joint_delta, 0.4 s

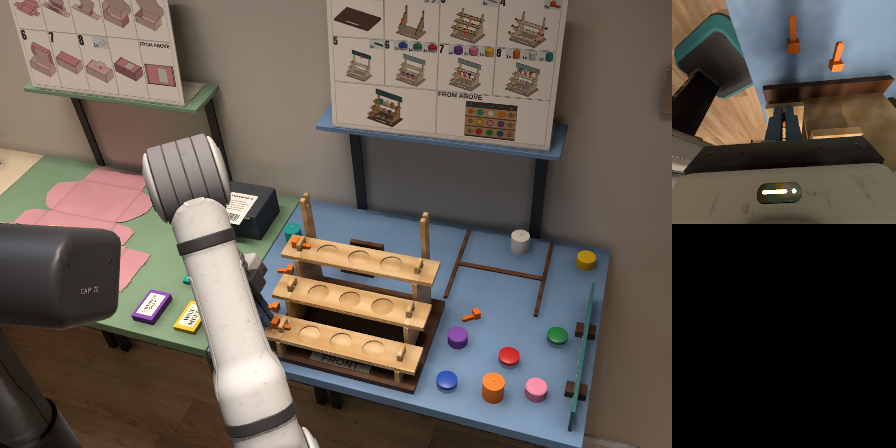R joints -17 32 114 -22 51 -34, 492 62 76, -15 -34 -93, 92 -40 0, 4. Torso joints 480. Base. Camera -417 -141 1090, 75 4 -66, -4 -99 -11

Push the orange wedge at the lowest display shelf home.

R505497506497496499503 B500500500
